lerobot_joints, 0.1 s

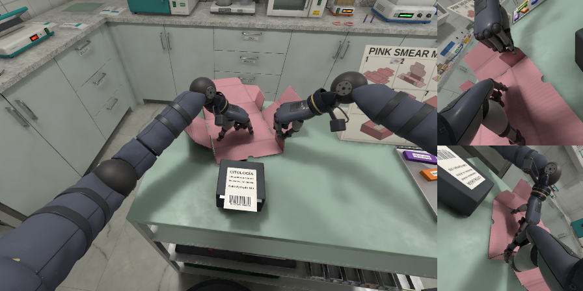R joints 73 53 -74 93 100 -60 -44, 560 -199 930, 10 -2 -99, 25 97 1, 0, tips 12 38 124, 19 49 125, 6 45 63, -10 43 56, -22 42 51. L joints 57 4 -46 66 60 -74 -32, 608 -61 882, 1 0 -100, -29 96 -1, 75, tips 11 15 122, 14 -106 123, 6 -44 73, -10 -41 64, -22 -39 58. Torso joints 671. Base. Head 0 49. Camera 127 0 1380, 66 0 -75, 0 -100 0
{"right_j1.pos": 72.7, "right_j2.pos": 53.3, "right_j3.pos": -74.0, "right_j4.pos": 93.4, "right_j5.pos": 100.3, "right_j6.pos": -60.1, "right_j7.pos": -43.9, "right_grip.pos": 0, "right_thumb_x.pos": 12.4, "right_thumb_y.pos": 38.1, "right_thumb_z.pos": 123.7, "right_index_x.pos": 18.6, "right_index_y.pos": 48.7, "right_index_z.pos": 125.0, "right_middle_x.pos": 6.4, "right_middle_y.pos": 44.8, "right_middle_z.pos": 62.8, "right_ring_x.pos": -10.1, "right_ring_y.pos": 43.3, "right_ring_z.pos": 55.7, "right_little_x.pos": -22.1, "right_little_y.pos": 42.1, "right_little_z.pos": 50.5, "left_j1.pos": 56.9, "left_j2.pos": 3.7, "left_j3.pos": -46.2, "left_j4.pos": 65.7, "left_j5.pos": 60.2, "left_j6.pos": -74.1, "left_j7.pos": -32.3, "left_grip.pos": 78, "left_thumb_x.pos": 11.2, "left_thumb_y.pos": 14.8, "left_thumb_z.pos": 121.7, "left_index_x.pos": 14.4, "left_index_y.pos": -106.0, "left_index_z.pos": 123.5, "left_middle_x.pos": 6.1, "left_middle_y.pos": -43.7, "left_middle_z.pos": 72.9, "left_ring_x.pos": -9.6, "left_ring_y.pos": -40.7, "left_ring_z.pos": 64.3, "left_little_x.pos": -21.6, "left_little_y.pos": -39.3, "left_little_z.pos": 58.0, "t1.pos": 671.4, "forward.pos": 0.0, "left.pos": 0.0, "turn_left.pos": 0.0, "pan.pos": 0.1, "tilt.pos": 48.9}

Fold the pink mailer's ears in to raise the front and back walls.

{"right_j1.pos": 72.8, "right_j2.pos": 56.1, "right_j3.pos": -73.5, "right_j4.pos": 98.6, "right_j5.pos": 99.3, "right_j6.pos": -59.5, "right_j7.pos": -41.1, "right_grip.pos": 0, "right_thumb_x.pos": 20.3, "right_thumb_y.pos": 60.9, "right_thumb_z.pos": 114.7, "right_index_x.pos": 20.3, "right_index_y.pos": 30.6, "right_index_z.pos": 116.1, "right_middle_x.pos": 6.4, "right_middle_y.pos": 44.8, "right_middle_z.pos": 62.7, "right_ring_x.pos": -10.2, "right_ring_y.pos": 43.6, "right_ring_z.pos": 55.6, "right_little_x.pos": -21.7, "right_little_y.pos": 42.1, "right_little_z.pos": 50.4, "left_j1.pos": 56.0, "left_j2.pos": 3.6, "left_j3.pos": -46.4, "left_j4.pos": 64.4, "left_j5.pos": 60.2, "left_j6.pos": -73.3, "left_j7.pos": -33.4, "left_grip.pos": 62, "left_thumb_x.pos": 15.3, "left_thumb_y.pos": 9.8, "left_thumb_z.pos": 123.7, "left_index_x.pos": 15.1, "left_index_y.pos": -102.0, "left_index_z.pos": 124.6, "left_middle_x.pos": 6.1, "left_middle_y.pos": -43.7, "left_middle_z.pos": 72.1, "left_ring_x.pos": -9.7, "left_ring_y.pos": -40.9, "left_ring_z.pos": 63.7, "left_little_x.pos": -21.2, "left_little_y.pos": -39.2, "left_little_z.pos": 57.3, "t1.pos": 671.0, "forward.pos": 0.0, "left.pos": 0.0, "turn_left.pos": 0.0, "pan.pos": 0.2, "tilt.pos": 48.8}
